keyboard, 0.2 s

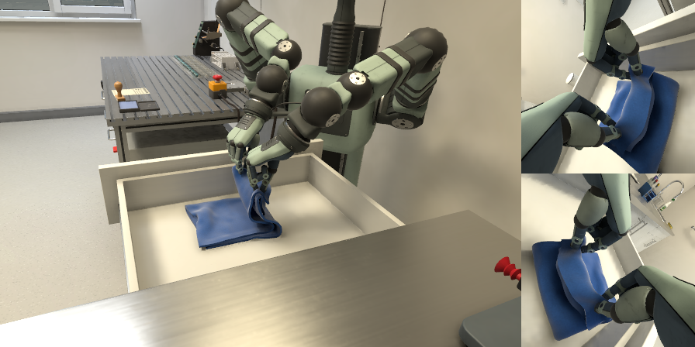R -21 353 717, 0 100 1, -65 0 -76, 0, tips 12 37 104, 13 51 105, 5 38 53, -8 36 47. L 18 353 632, 0 100 1, 100 0 -9, 0, tips 12 -38 104, 13 -52 105, 5 -38 53, -8 -36 47. Camera 1221, 2 45 89, 100 -4 0

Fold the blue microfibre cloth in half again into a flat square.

R> a11 f13 s3 L> a10 f12 s4
